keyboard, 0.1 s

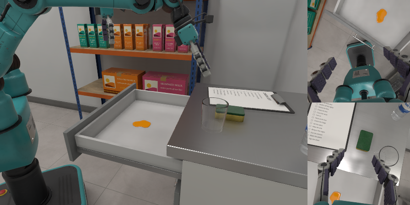R 185 170 657, 50 86 -13, -24 0 -97, 75. L -212 108 917, 0 100 0, 43 0 -91, 116. Camera 1206, 0 42 91, 100 0 0

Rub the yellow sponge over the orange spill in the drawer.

R> d18 f14 s5 e1 l1
